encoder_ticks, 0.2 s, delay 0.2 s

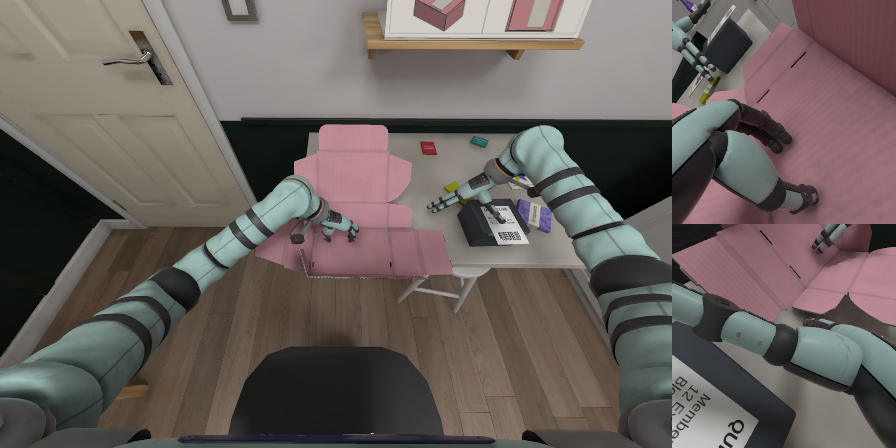R joints 47 52 -21 73 118 -112 -38, 531 -352 817, -1 -23 -97, 2 97 -23, 81, tips 97 -8 45, 23 120 82, 4 129 86. L joints 46 22 -39 92 86 -87 -9, 460 -10 775, 0 0 -100, -8 100 0, 46, tips 13 -10 104, 18 -68 105, 3 -69 105. Torso joints 205. Base. Head 0 47. Camera 156 -1 1314, 55 0 -84, 0 -100 0
2579,2643,1808,2873,3389,769,1614,81,97,-8,45,23,120,82,4,129,86,2576,2297,1605,3099,3027,1062,1949,46,13,-10,104,18,-68,105,3,-69,105,205,0,0,2048,2049,2583

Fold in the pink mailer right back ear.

2574,2539,1800,2849,3290,837,1596,81,103,0,28,22,120,82,4,129,86,2566,2291,1604,3083,3018,1073,1929,45,13,-12,105,18,-69,106,3,-69,106,205,0,0,2048,2051,2583
